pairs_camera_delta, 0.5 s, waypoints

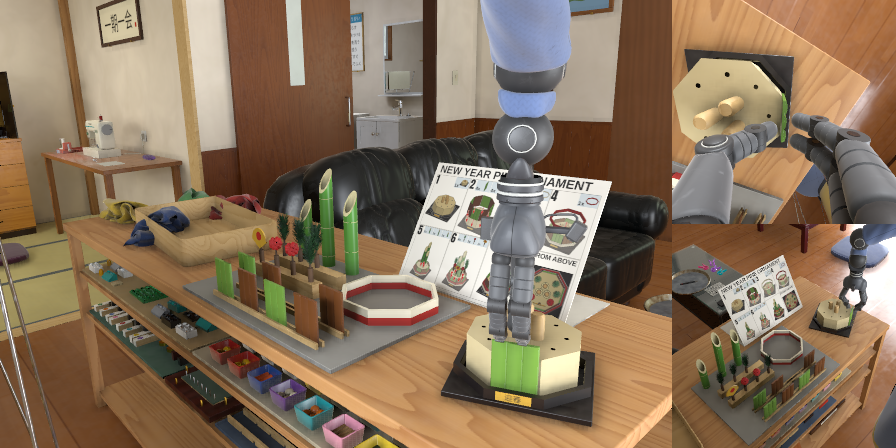R 252 143 789, 2 98 21, -43 20 -88, 17, tips 0 -20 176, 15 19 178, -15 19 178. Camera 476, -4 -97 -25

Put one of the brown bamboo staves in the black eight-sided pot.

position x=-91 y=-41 z=+79 rotation rx=+0.9 ry=+8.0 rz=+1.8 grip=+3 thumb thumb_x=+0 thumb_y=-1 thumb_z=+0 index index_x=+0 index_y=+2 index_z=+0 middle middle_x=+0 middle_y=+1 middle_z=+0
